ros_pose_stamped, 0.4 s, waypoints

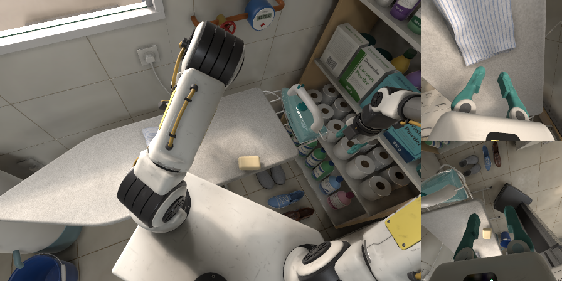R 464 -213 1080, 0 0 -100, -71 -70 -1, 44. L 389 295 970, -1 0 -100, 99 16 -1, 23. Camera 2 27 1682, 43 20 -88, 42 -91 0
right_pose: {position: {x: 0.4638, y: -0.2126, z: 1.0799}, orientation: {x: -0.922, y: 0.386, z: -0.001, w: 0.003}}
right_gripper: {position: 0.0436}
left_pose: {position: {x: 0.3892, y: 0.2951, z: 0.9699}, orientation: {x: -0.647, y: -0.762, z: 0.003, w: 0.002}}
left_gripper: {position: 0.0234}

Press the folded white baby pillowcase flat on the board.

right_pose: {position: {x: 0.4637, y: -0.2126, z: 1.0799}, orientation: {x: -0.922, y: 0.386, z: -0.001, w: 0.002}}
left_pose: {position: {x: 0.4137, y: 0.3240, z: 0.9585}, orientation: {x: -0.515, y: -0.857, z: -0.002, w: -0.001}}
left_gripper: {position: 0.0128}
